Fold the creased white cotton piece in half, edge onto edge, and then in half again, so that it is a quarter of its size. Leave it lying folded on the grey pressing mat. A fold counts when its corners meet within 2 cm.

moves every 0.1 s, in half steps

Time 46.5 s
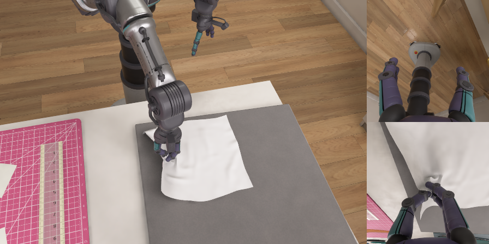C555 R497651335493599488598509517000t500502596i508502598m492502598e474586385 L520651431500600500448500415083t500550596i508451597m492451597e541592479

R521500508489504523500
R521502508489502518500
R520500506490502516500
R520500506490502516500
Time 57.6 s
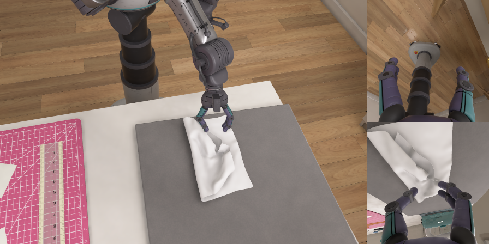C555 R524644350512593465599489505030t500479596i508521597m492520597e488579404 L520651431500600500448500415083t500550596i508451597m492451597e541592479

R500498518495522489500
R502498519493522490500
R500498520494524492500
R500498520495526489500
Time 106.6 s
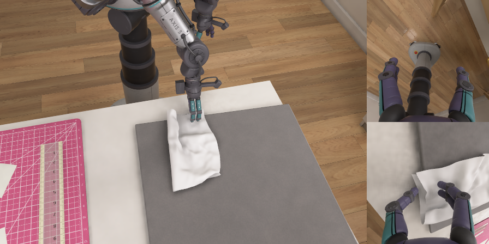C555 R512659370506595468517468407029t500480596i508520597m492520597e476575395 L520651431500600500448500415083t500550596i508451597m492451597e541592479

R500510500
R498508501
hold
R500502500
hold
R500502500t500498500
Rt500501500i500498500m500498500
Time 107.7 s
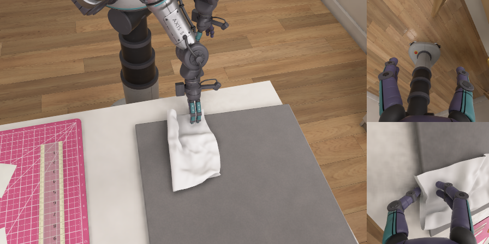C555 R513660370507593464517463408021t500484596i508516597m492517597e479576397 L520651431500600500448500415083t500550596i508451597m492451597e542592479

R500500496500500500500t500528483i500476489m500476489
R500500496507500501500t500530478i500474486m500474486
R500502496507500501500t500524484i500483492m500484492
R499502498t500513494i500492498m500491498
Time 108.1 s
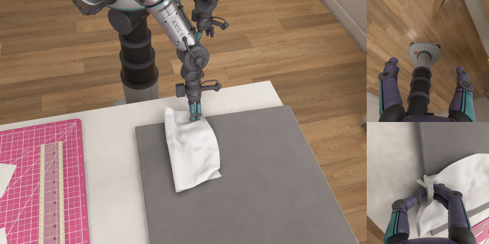C555 R513660369506594466517466408000t500495592i508504592m492505593e478576395 L520651431500600500448500415083t500550596i508451597m492451597e541592479

Rt500507498i500497501m500496500
Rt500504500i500499502m500498501
R499502498t500503499i500500501m500498500
R500500500507500501500t500499500i500503501m500502501
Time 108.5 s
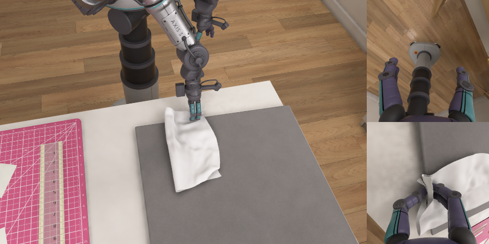C555 R513660369506594467517467407000t500494593i508505594m492506594e477576395 L520651431500600500448500415083t500550596i508451597m492451597e542592479

R500498500514500502500t500491502i500510503m500508502
R499498498517500503500t500486503i500514503m500513503
R500500500518500505500t500487502i500514502m500513502
R500500500517500503500i500511501m500510501
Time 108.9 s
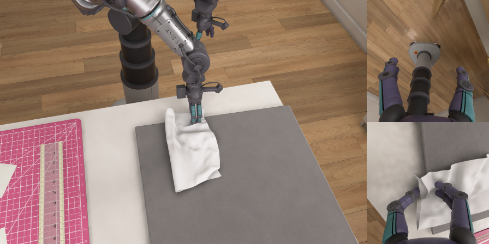C555 R513660369503598480518479404024t500482596i508517597m492517597e473579389 L520651431500600500448500415083t500550596i508451597m492451597e542592479

R501500497514500502500i500509500m500507500
R500502496510500502500m500505500
R499502498505500502500
R499502498m500504501
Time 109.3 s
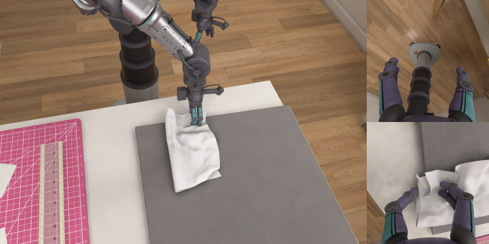C555 R513660369502599486518486403031t500479596i508523596m492521596e471581386 L520651431500600500448500415083t500550596i508451597m492451597e542592479

Rt500505499i500497500m500498500
Rt500512497i500491499m500492499
Rt500518494i500485497m500486497
Rt500513495
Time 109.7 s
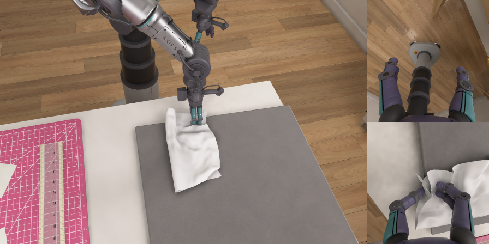C555 R513660369502599486518486403010t500493592i508515595m492513595e471581386 L520651431500600500448500415083t500550596i508451597m492451597e542592479

Rt500505499i500492499m500492499
Rt500499502
Rt500497503i500500501m500500501
Rt500497502m500500501
Rt500497502i500501502
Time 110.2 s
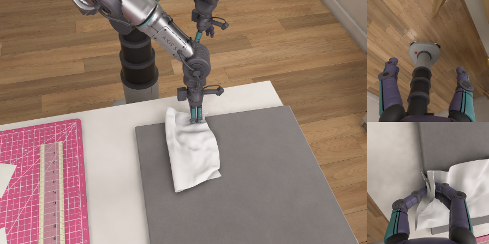C555 R513660369502599486518486403006t500493594i508511595m492509595e471581386 L520651431500600500448500415083t500550596i508451597m492451597e542592479

Rm500501501
Rt500498501i500501501
Rm500501501
hold
Rt500498500i500502501m500502501
R499502503t500493502i500506502m500507502
R498500505t500486502i500512502m500513502
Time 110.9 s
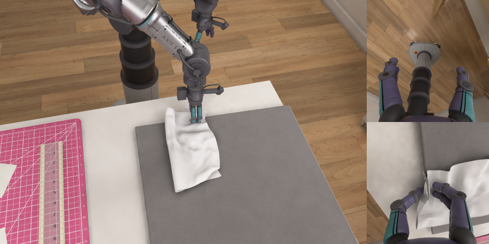C555 R513659369502599486518486403015t500487596i508513596m492512596e471581386 L520651431500600500448500415083t500550596i508451597m492451597e541592479

R498500505t500485500i500514501m500516501
R500498504i500514500m500515500
R500494504i500511500m500512500
R500492504t500497500i500505500m500504500
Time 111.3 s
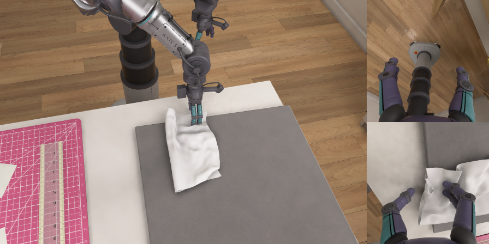C555 R512659370502599486518486403043t500474596i508528597m492528597e471580386 L520651431500600500448500415083t500550596i508451597m492451597e541592479

R499488503i500501500m500500501
R500482500i500498500m500498500
R499478498e485496496
R499478498e485496496
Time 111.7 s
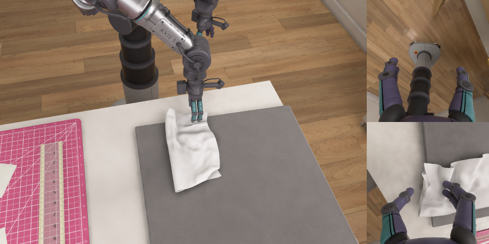C555 R512655370502599486518486403043t500473596i508527597m492527597e469579386 L520651431500600500448500415083t500550596i508451597m492451597e541592479

R499488498e493496499
hold
hold
hold
R499492498498500496500
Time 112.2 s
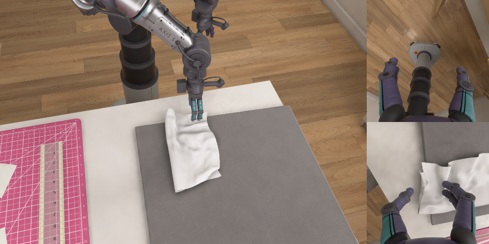C555 R512654370502599486518486403043t500473596i508527597m492527597e468578386 L520651431500600500448500415083t500550596i508451597m492451597e541592479

R500484496496498495500
R503480488493498494500
R505480478492498493500
R511480466492498493500
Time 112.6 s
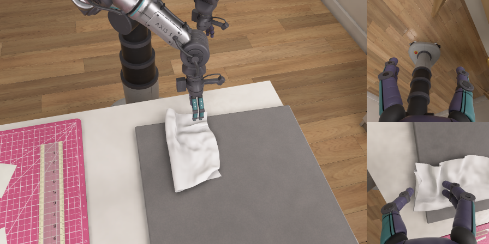C555 R513650367507598481518480404043t500473596i508527597m492526597e466577387 L520651431500600500448500415083t500550596i508451597m492451597e541592479

R516480455491498491500
R518486443491498491500
R518490434491498491500
R520496429489498490500
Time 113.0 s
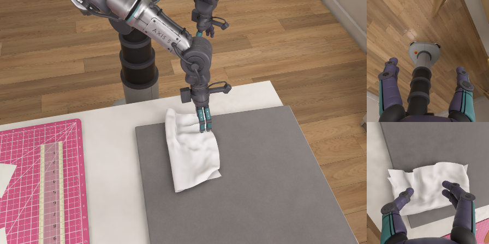C555 R517647355514596475518473405043t500473596i508527597m492526597e466580384 L520651431500600500448500415083t500550596i508451597m492451597e541592479

R521500426489498490500
R521502426489498492500
R518506430489498490500
R516512440490496489500
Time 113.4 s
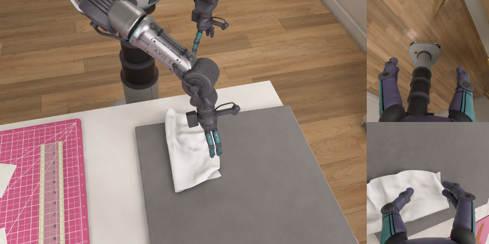C555 R522648338521592468517464408043t500473596i508527597m492526597e469589380 L520651431500600500448500415083t500550596i508451597m492451597e541592479

R514514449491496491500
R511516462490498493500
R509518472492500493500
R506518484492498493500
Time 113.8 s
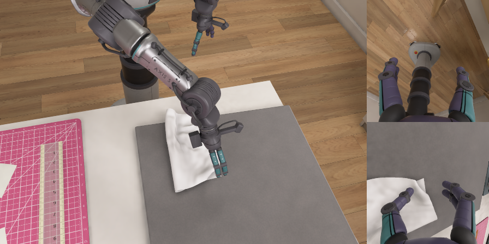C555 R525651329528589463516457411043t500473596i508527597m492526597e472597378 L520651431500600500448500415083t500550596i508451597m492451597e541592479

R501514493493498494500
R501508497
hold
hold
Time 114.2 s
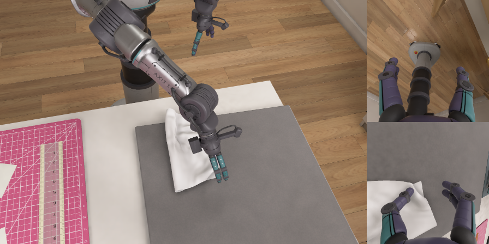C555 R525654328530587460516454413043t500473596i508527597m492526597e472598378 L520651431500600500448500415083t500550596i508451597m492451597e541592479

hold
R501504497
R504510494
R506514495
